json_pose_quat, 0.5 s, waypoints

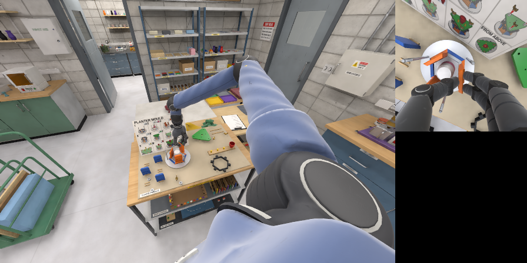R 751 -446 1010, 1 -4 -100, 9 -100 4, 5, tips 0 -14 176, 15 12 178, -15 13 178. Base. Camera 122 -66 1760, 57 -50 -65, -66 -75 0
{"arm": {"position": [0.751, -0.446, 1.010], "rotation": [0.019, 0.999, 0.044, 0.002], "gripper": 0.005, "thumb": [0.000, -0.014, 0.176], "index": [0.015, 0.012, 0.178], "middle": [-0.015, 0.013, 0.178]}, "base": [0.000, 0.000, 0.000]}

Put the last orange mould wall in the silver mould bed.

{"arm": {"position": [0.751, -0.446, 0.972], "rotation": [0.019, 0.999, 0.041, 0.006], "gripper": 0.000, "thumb": [0.000, 0.000, 0.171], "index": [0.015, 0.001, 0.174], "middle": [-0.015, 0.003, 0.174]}}
